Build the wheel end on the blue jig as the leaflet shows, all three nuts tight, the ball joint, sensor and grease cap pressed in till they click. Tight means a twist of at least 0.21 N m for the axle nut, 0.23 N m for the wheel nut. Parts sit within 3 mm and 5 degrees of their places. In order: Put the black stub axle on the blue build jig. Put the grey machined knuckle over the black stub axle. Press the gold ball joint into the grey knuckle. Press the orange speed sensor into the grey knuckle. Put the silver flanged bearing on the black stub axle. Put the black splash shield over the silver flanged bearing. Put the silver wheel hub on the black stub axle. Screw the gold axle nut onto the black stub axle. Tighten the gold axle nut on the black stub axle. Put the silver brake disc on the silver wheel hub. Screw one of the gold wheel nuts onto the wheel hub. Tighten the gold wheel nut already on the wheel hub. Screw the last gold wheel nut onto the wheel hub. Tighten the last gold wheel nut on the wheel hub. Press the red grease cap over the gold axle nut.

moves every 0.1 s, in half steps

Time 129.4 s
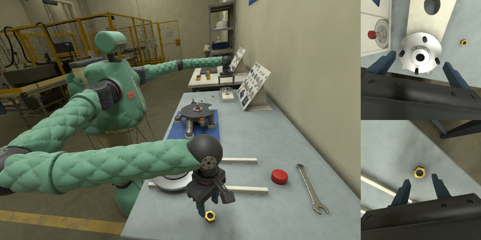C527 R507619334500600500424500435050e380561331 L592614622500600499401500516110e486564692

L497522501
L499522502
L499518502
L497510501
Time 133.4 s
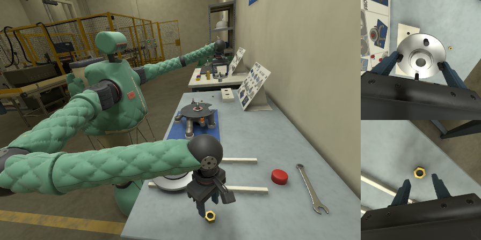C527 R507619334500600500424500435050e380561331 L570579584500600500401500516099e496555683

L461466442
L463470442
L463478442
L461488442
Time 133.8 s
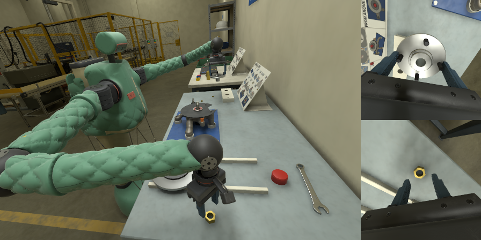C527 R507620334500600500424500435050e380562331 L563574571500600500401500516099e502552678

L461492442e533496465
L462490440
L463488442
L462492440e533494458
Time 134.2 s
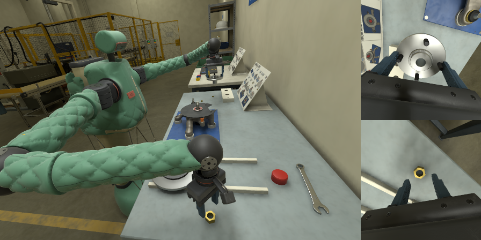C527 R507620334500600500424500435050e380561331 L555574558500600500401500516099e508551671

L465490439
L464490436
L462488440
L461490443
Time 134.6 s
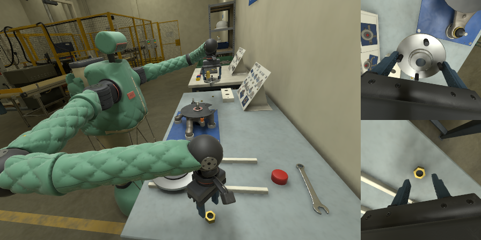C527 R507620334500600500424500435050e380561331 L547574544500600500401500516099e514550662

L461490442e533494449
L462492440
L462490440
L463490442e531494444
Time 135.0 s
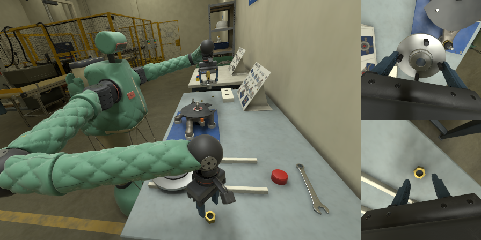C527 R507620334500600500424500435050e380561331 L539574530500600500401500516099e521549652

L465488443
L464488445
L461488442e529494439
L460490441
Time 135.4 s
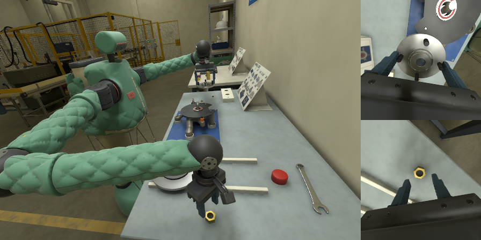C527 R507620334500600500424500435050e380561331 L532574517500600500401500516099e526547640

L460490441e527492435
L462490444
L461490443
L461492443e521494433
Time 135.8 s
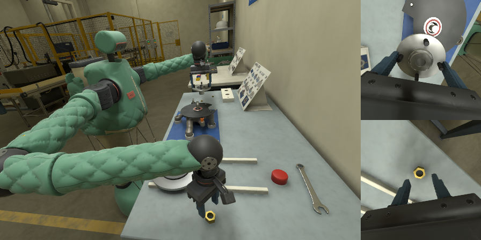C527 R507620334500600500424500435050e380561331 L524574503500600500401500516099e531545627

L462490444
L464488445
L470490457
L480490473e508498464
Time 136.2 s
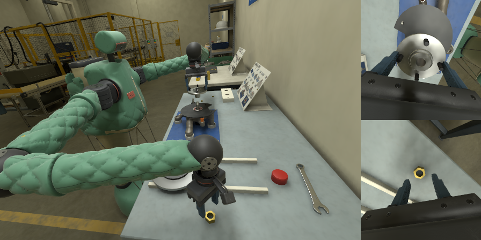C527 R507620334500600500424500435050e380561331 L516574491500600500401500516099e535543614

L492490489
hold
hold
hold
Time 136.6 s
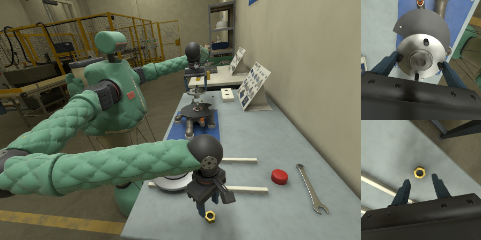C527 R507619334500600500424500435050e380561331 L515574490500600500401500516099e535542612

hold
L496494500499500502500
L496498500
L496502500
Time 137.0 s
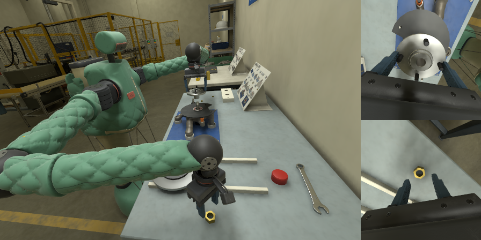C527 R507620334500600500424500435050e380561331 L515575489499600499401499516099e535543612

L497500501
L497500501
L497500501
L496502503
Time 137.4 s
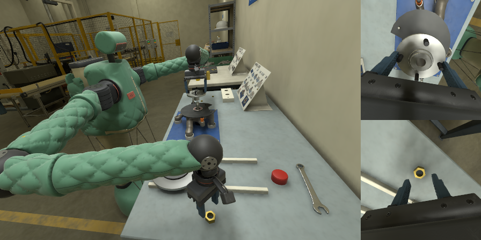C527 R507620334500600500424500435050e380561331 L515577489499600499401499516099e535545612

L496502503
L498500504
L499498502
L499500502
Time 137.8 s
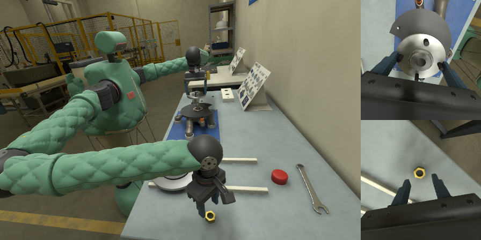C527 R507620334500600500424500435050e380561331 L515579489499600499401499516099e535546612

L497500501
L496500503e503506495
L496500503
L497504501
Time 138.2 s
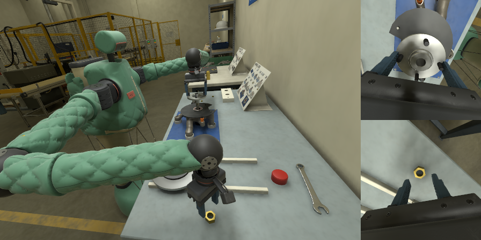C527 R507619334500600500424500435050e380560331 L515581489500600500401500516099e535547612

L497504501
L497500501
L496500503
L496500503
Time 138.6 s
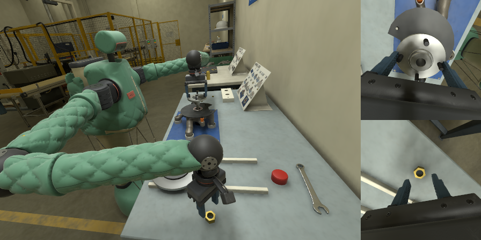C527 R507620334500600500424500435050e380561331 L515584489500600500401500516099e535548612

L496502503
L497500501
L498490504500500500500
L496486503
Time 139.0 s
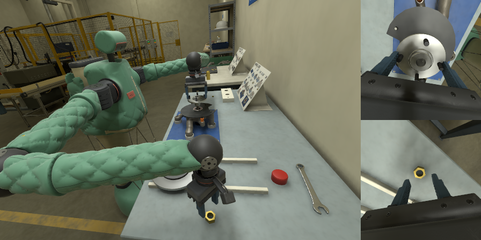C527 R507620334500600500424500435050e380561331 L515585489500600500401500516099e536549612

L497486501
hold
hold
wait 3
L498490504
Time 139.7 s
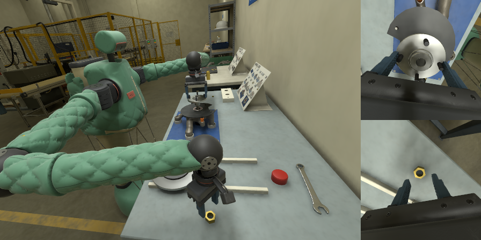C527 R507620334500600500424500435050e380561331 L515585489500600500401500516099e536549612

L498492504
L498496504499500502500
L498500504
L499500502
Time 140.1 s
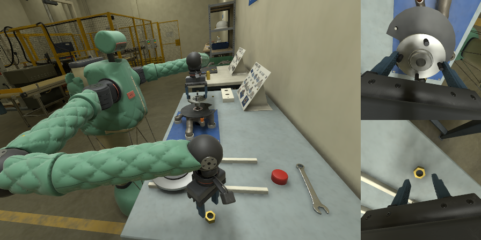C527 R507620334500600500424500435050e380561331 L515586489499600500401499516099e535550613

L497498501
L497496501
L496498503
L496498503
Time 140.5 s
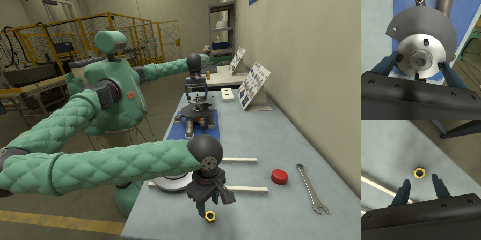C527 R507620334500600500424500435050e380561331 L515588489499600500401499516099e536551612

L496498503
L497500501
L497500501
L496500503
